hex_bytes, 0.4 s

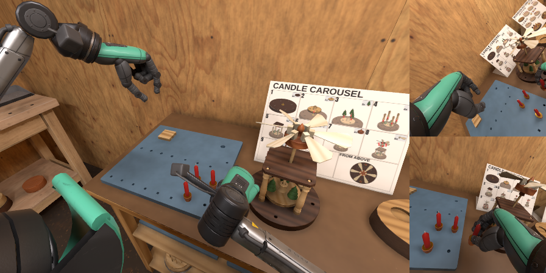R 37 401 319, -16 90 40, 63 -22 75, 5, tips 16 36 124, 24 58 125, 6 54 125, -9 41 58, -21 40 52. L -143 174 437, 20 97 16, -76 26 -59, 10, tips 15 -29 124, 15 -65 125, 7 -43 74, -10 -40 66, -22 -39 59. Base. Head 36 32. Camera 509, -3 58 81, 100 5 0

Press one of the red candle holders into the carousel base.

5A694177E69C622D3DFFF80080D8008008008008008008007F48097F9800800800800800800800800800E52800800800800800800800800800800800800800800800800800800800800
